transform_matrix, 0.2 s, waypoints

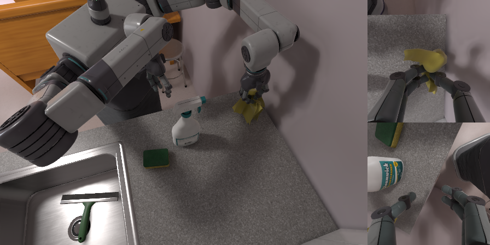R 380 -74 1041, 24 -9 -97, -91 32 -26, 51, tips 0 -34 145, 12 34 147, -12 33 147. L 702 52 1041, 23 13 -96, 77 58 26, 0, tips 0 9 145, 12 -7 146, -12 -5 145. Camera 664 -423 1602, -23 41 -88, 88 47 -1
right matrix: -0.336 -0.910 0.243 0.380 -0.942 0.324 -0.088 -0.074 0.001 -0.258 -0.966 1.041; gripper: 0.051; thumb: 0.000 -0.034 0.145; index: 0.012 0.034 0.147; middle: -0.012 0.033 0.147
left matrix: -0.595 0.771 0.229 0.702 0.803 0.582 0.128 0.052 -0.034 0.261 -0.965 1.041; gripper: 0.000; thumb: 0.000 0.009 0.145; index: 0.012 -0.007 0.146; middle: -0.012 -0.005 0.145

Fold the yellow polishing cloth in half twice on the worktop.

right matrix: -0.336 -0.910 0.243 0.380 -0.942 0.324 -0.088 -0.074 0.002 -0.258 -0.966 1.041; middle: -0.012 0.034 0.147
left matrix: -0.492 0.824 0.280 0.716 0.870 0.473 0.136 0.051 -0.020 0.311 -0.950 1.044; thumb: 0.000 -0.003 0.139; index: 0.012 0.003 0.142; middle: -0.012 0.002 0.142
